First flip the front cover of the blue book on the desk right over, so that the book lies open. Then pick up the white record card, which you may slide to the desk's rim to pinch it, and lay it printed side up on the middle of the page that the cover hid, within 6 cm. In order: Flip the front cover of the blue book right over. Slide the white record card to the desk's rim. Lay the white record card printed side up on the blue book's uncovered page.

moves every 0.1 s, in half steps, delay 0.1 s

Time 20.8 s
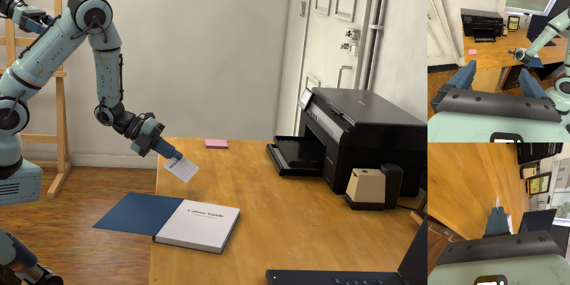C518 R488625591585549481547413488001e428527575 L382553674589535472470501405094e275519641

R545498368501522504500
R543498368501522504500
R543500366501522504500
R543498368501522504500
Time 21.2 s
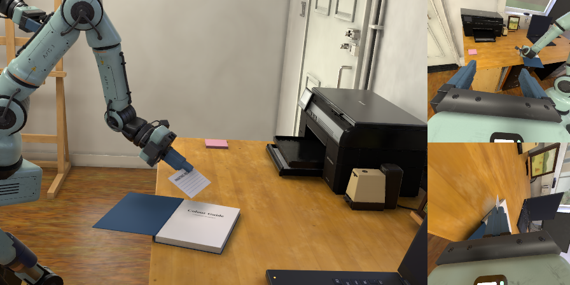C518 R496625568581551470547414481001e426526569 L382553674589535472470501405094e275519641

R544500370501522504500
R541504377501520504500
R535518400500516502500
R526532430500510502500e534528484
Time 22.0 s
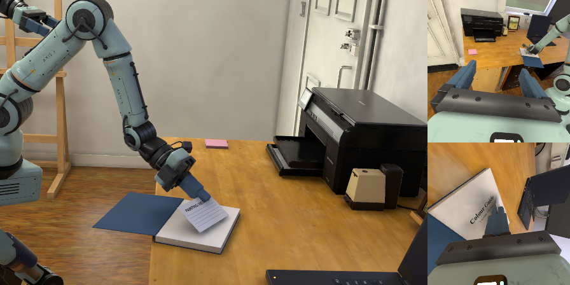C518 R506632542574553459546415474001e432532564 L382554674589535472470501405094e275519641

hold
hold
hold
R500500500500500500517
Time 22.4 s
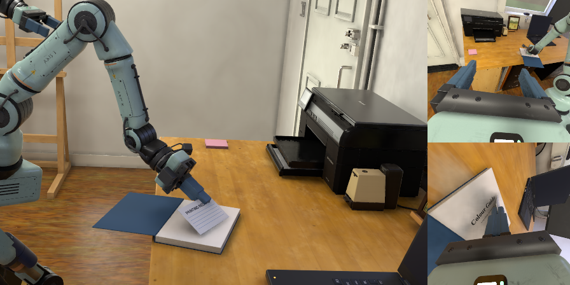C518 R506632542575553459546415474001e433532564 L382553674589535472470501405094e275519641

hold
R500500500
hold
R496504501
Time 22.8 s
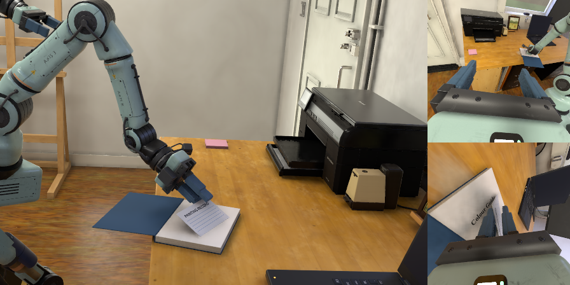C518 R506632542575553459546415474018e433532564 L382554674589535472470501405094e275519641

R492512503
R485518509
R478518514
R469510518
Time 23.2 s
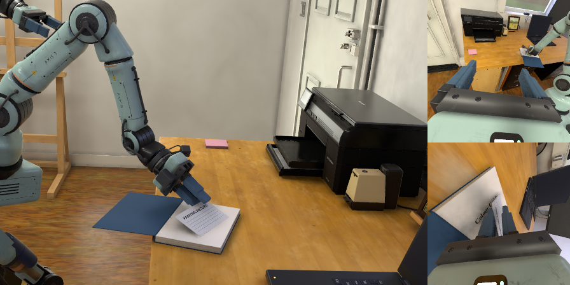C518 R504635543575553459546415474018e434533564 L382554674589535472470501405094e275519641

R459500522
R454476525
R450448527
R452420527500502500540
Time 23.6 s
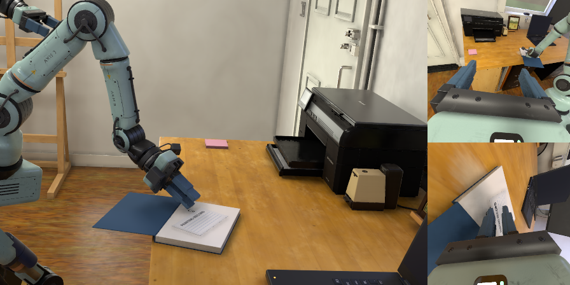C518 R496631547575553460546415474018e430529565 L382554674589535472470501405094e275519641

R456400524500502500540
R463396521500500500540
R470400516500500500540
R478416512
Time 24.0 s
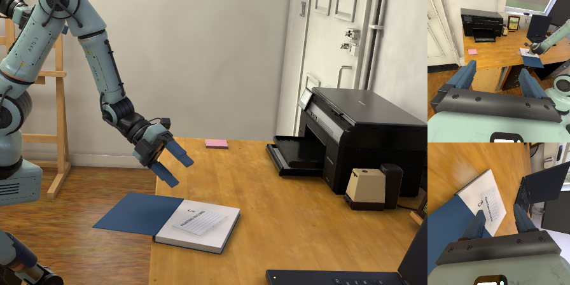C518 R489614551575553459546415474092e411518564 L382554674589535472470501405094e275519641

R485436509
R491460506
R496480503
hold
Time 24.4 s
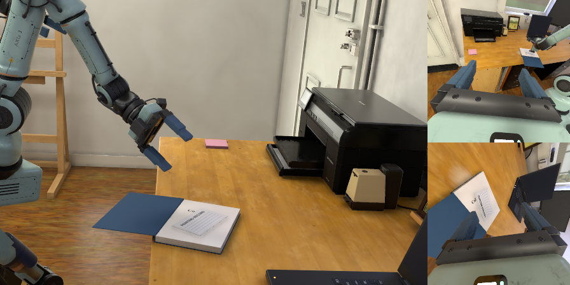C518 R487606552574553459546415474094e402514563 L382554674589535472470501405094e275519641

hold
hold
hold
hold
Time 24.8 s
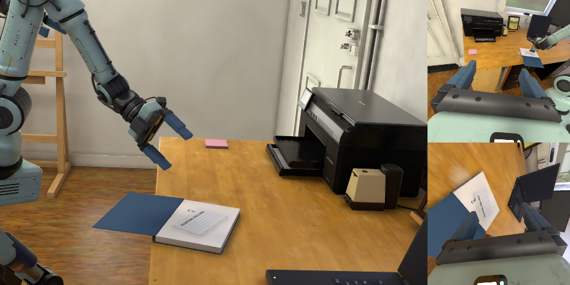C518 R487605552574553459546415474094e401514563 L382554674589535472470501405094e275519641

hold
hold
hold
hold
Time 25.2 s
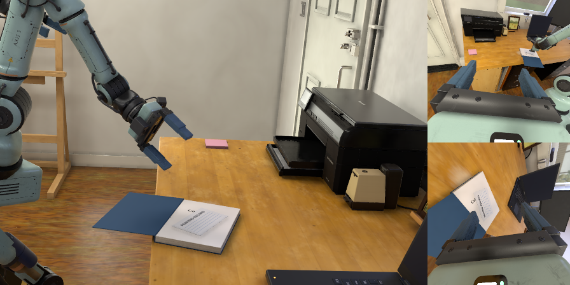C518 R487605552574553459546415474094e401514563 L382553674589535472470501405094e275519641

hold
hold
hold
hold
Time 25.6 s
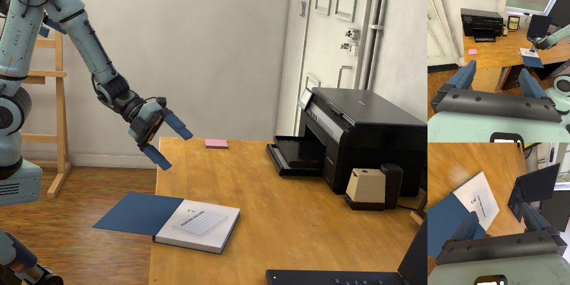C518 R487605552574553459546415474094e401514563 L382554674589535472470501405094e275519641

hold
hold
hold
hold
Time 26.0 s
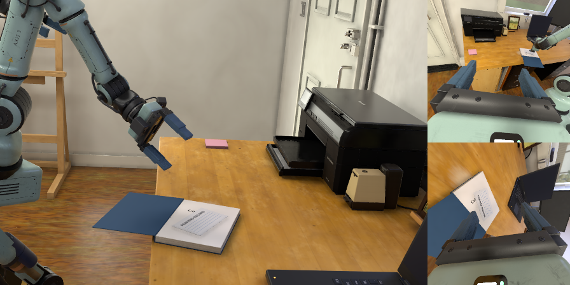C518 R487605552574553459546415474094e401514563 L382554674589535472470501405094e275519641

done
